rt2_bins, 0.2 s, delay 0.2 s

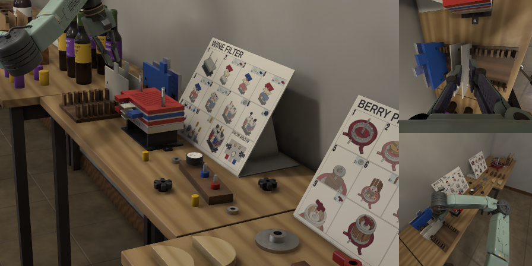R 652 72 187, 30 16 -94, -83 -44 -34, 15. Base. Camera 876 -1866 655, 3 94 -34, 100 -2 3

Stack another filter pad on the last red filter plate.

0 128 140 125 120 141 128 224 128 128 128
